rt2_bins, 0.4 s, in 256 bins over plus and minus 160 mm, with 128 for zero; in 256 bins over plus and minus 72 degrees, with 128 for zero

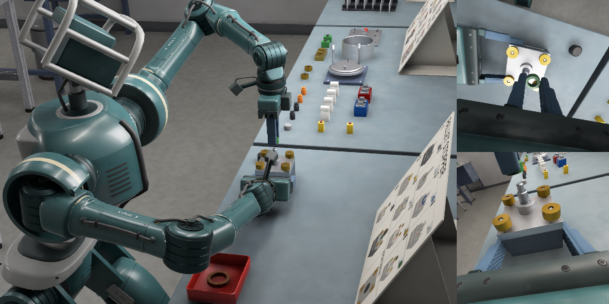R 398 218 27, -5 95 -30, 100 5 0, 84. L 392 261 122, 0 1 -100, -5 100 1, 23. Base. Camera 798 -1342 943, -28 84 -46, 96 28 -7

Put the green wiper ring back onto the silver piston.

0 128 128 128 128 128 128 84 131 119 117 128 128 128 255 128 128 128
